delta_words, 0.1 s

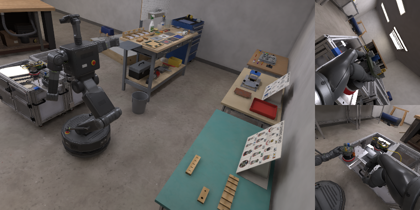R -774 986 2112, -5 90 -42, -99 0 13, 20, tips 15 29 124, 24 64 125, 6 65 125, -10 40 66, -22 39 59. L -991 1138 1927, -9 -19 98, 100 -5 8, 59, tips 14 -14 128, 25 -92 128, 2 -86 131, -13 -118 118, -30 -109 99. Base. Camera 1840, 8 56 82, 99 -14 0

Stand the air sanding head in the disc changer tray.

R right 0 open 1t500500500i500499500m500500501r500500500l501500499 L left 4 down 9 away 1 tipaway 0 close 15t505465495i501516501m501515498r500500500l500503502 B500500500
